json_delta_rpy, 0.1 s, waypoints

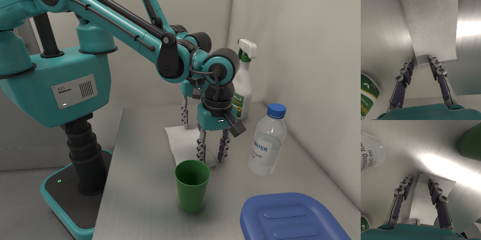R 742 38 25, 0 0 -100, -61 -79 0, 44. L 598 149 25, 0 0 -100, -61 -79 0, 41. Camera 954 -359 429, -53 65 -54, 78 63 0

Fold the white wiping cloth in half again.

{"right": {"position": {"x": -0.5, "y": -0.9, "z": 9.1}, "rotation": {"roll": -0.1, "pitch": 0.1, "yaw": -0.3}, "grip": 0.48}, "left": {"position": {"x": 1.0, "y": 0.6, "z": 11.2}, "rotation": {"roll": 0.4, "pitch": 0.3, "yaw": -0.1}}}
